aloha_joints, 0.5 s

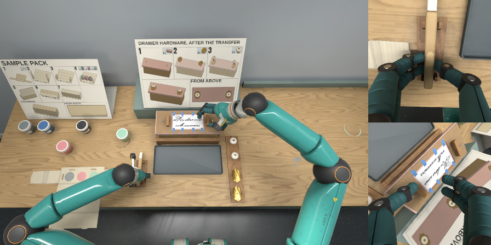R joints 134 57 -75 81 115 -71 1, 602 -9 211, 19 51 -84, 51 68 53, 39, tips 0 -29 146, 12 28 147, -12 28 147. L joints 115 99 -77 136 -86 79 -26, 420 274 31, 17 0 -99, 0 -100 0, 10, tips 0 14 145, 12 -14 146, -12 -14 146. Torso joints 333. Base. Camera 248 78 956, 42 0 -91, 0 -100 0
[2.014, 1.728, -1.348, 2.368, -1.506, 1.374, -0.453, 0.08, 0.000, 0.014, 0.145, 0.012, -0.014, 0.146, -0.012, -0.014, 0.146, 2.347, 0.997, -1.308, 1.419, 2.007, -1.247, 0.012, 0.31, 0.000, -0.029, 0.146, 0.012, 0.028, 0.147, -0.012, 0.028, 0.147, 0.333, 0.000, 0.000, 0.000]

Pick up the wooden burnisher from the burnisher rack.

[2.154, 1.749, -1.255, 2.339, -1.371, 1.508, -0.612, 0.00, 0.000, -0.012, 0.130, 0.012, 0.009, 0.135, -0.012, 0.007, 0.136, 2.279, 0.988, -1.263, 1.376, 2.080, -1.159, 0.116, 0.28, 0.000, -0.027, 0.145, 0.012, 0.026, 0.146, -0.012, 0.027, 0.147, 0.333, 0.000, 0.000, 0.000]
